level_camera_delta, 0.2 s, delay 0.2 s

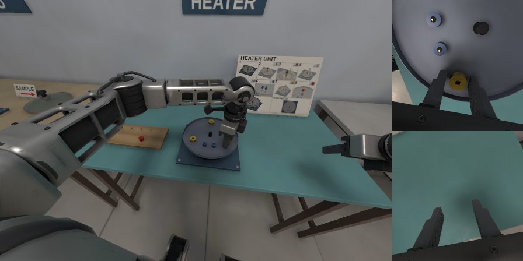R 405 302 224, 13 82 56, 97 0 -23, 45. L 119 379 329, 0 100 0, 49 0 87, 34. Base. Head 17 44. Camera 1257, 0 70 72, 100 0 0

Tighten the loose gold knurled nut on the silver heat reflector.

R500500500500500500501 L500500500500495500480 B500500500
